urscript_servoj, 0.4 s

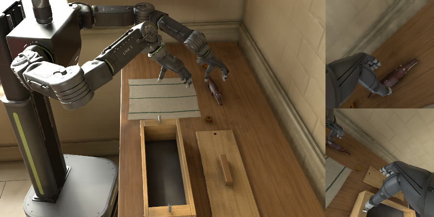R joints 110 44 -92 107 74 -81 64, 550 -147 227, 0 0 -100, 100 0 0, 81, tips 13 -10 103, 18 89 104, 3 89 105, -11 90 102, -24 88 86. L joints 88 21 -93 63 57 -67 65, 703 131 65, 0 0 -100, -97 -26 0, 65, tips 12 0 105, 18 -79 105, 3 -78 105, -10 -79 102, -23 -80 90. Torso joints 657. Base. Camera 643 -1136 893, -10 78 -62, 99 13 0
servoj([1.9202, 0.7742, -1.5995, 1.8657, 1.2947, -1.4094, 1.1184]) # right
rq_move(0) # right
set_thumb([0.013, -0.010, 0.103]) # right
set_index([0.018, 0.089, 0.104]) # right
set_middle([0.003, 0.089, 0.105]) # right
set_ring([-0.011, 0.090, 0.102]) # right
set_little([-0.024, 0.088, 0.086]) # right
servoj([1.5411, 0.3588, -1.6307, 1.0909, 0.9983, -1.1746, 1.1341]) # left
rq_move(48) # left
set_thumb([0.012, 0.000, 0.105]) # left
set_index([0.018, -0.079, 0.105]) # left
set_middle([0.003, -0.078, 0.105]) # left
set_ring([-0.010, -0.079, 0.102]) # left
set_little([-0.023, -0.080, 0.090]) # left
set_torso([0.657])
set_base([0.000, 0.000, 0.0000])

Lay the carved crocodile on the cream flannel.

servoj([1.5237, 0.3603, -1.6348, 1.0875, 0.9860, -1.1590, 1.1405]) # left
rq_move(47) # left
set_middle([0.003, -0.079, 0.105]) # left
